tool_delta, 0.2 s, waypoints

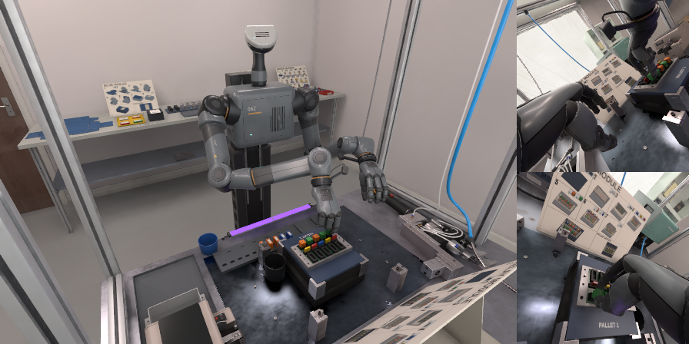R 209 557 656, 0 100 0, 8 0 -100, 2, tips 16 33 123, 24 58 124, 6 45 64, -14 42 56. L 379 528 782, -3 88 -47, 1 47 88, 55, tips 17 -11 124, 27 -82 125, 6 -83 125, -16 -84 121. Base. Camera 692, -1 47 88, 100 3 0

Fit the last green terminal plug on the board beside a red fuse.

R499500504500500501498t505516495i499484493m500499501r500500500 L500500500500500500501t500500500i500499500m500500500r500500500 B500500500
